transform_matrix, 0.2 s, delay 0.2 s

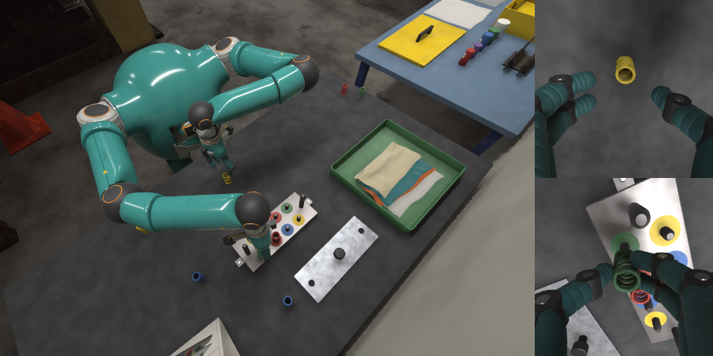R 629 -83 100, 0 0 -100, -95 30 0, 15, tips 0 -17 146, 12 13 146, -12 16 147. L 339 -17 99, 1 0 -100, 99 17 1, 49, tips 0 34 145, 12 -33 146, -12 -33 146. Base. Camera 810 -165 777, -42 30 -86, 64 77 -5
right matrix: -0.304 -0.953 -0.001 0.629 -0.953 0.304 -0.004 -0.083 0.004 0.000 -1.000 0.100; gripper: 0.015; thumb: 0.000 -0.017 0.146; index: 0.012 0.013 0.146; middle: -0.012 0.016 0.147
left matrix: -0.172 0.985 0.007 0.339 0.985 0.172 0.003 -0.017 0.002 0.008 -1.000 0.099; gripper: 0.049; thumb: 0.000 0.034 0.145; index: 0.012 -0.033 0.146; middle: -0.012 -0.033 0.146
base: 0.000 0.000 0.000

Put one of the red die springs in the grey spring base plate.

right matrix: -0.304 -0.953 0.000 0.628 -0.953 0.304 -0.003 -0.084 0.003 -0.001 -1.000 0.095; gripper: 0.000; thumb: 0.000 -0.008 0.143; index: 0.012 0.010 0.145; middle: -0.012 0.007 0.143
left matrix: -0.172 0.985 0.008 0.339 0.985 0.172 0.003 -0.017 0.002 0.009 -1.000 0.094; gripper: 0.050; thumb: 0.000 0.033 0.145
